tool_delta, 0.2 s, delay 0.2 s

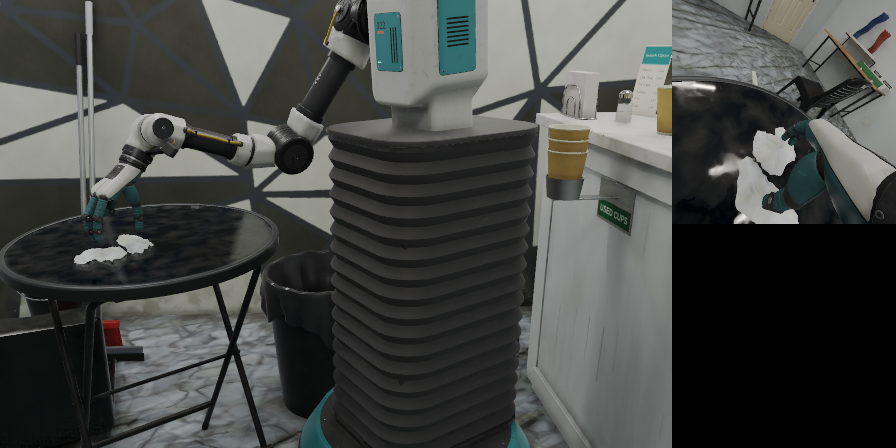R -466 372 1211, -1 100 -1, -65 -2 -76, 83, tips 15 -2 124, 24 96 125, 7 96 125, -10 40 66, -21 39 60. Base. Camera 1119, 0 29 96, 100 1 0

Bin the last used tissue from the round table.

R500495535499500500501t500499500i500500500m500500500r500500500l500500500 B500500500
